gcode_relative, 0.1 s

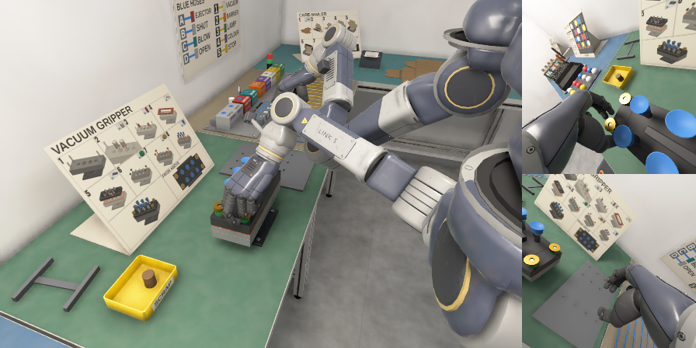R 468 -454 1003, 0 0 -100, 98 18 0, 37, tips 15 21 124, 24 73 125, 6 73 126, -10 41 66, -22 39 60. L 440 -79 932, 0 1 -100, -45 -89 -1, 36, tips 15 -21 125, 24 -72 126, 6 -72 125, -10 -40 66, -22 -39 59. Base. Camera 194 401 1411, 32 -75 -57, -92 -40 0

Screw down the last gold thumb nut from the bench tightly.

T1 G91 G1 X-0.3 Y0.2 Z0.3 A0.0 B0.0 C0.0 S37.0
T2 G91 G1 X-0.1 Y-0.5 Z-0.6 A0.0 B0.0 C0.0 S36.2
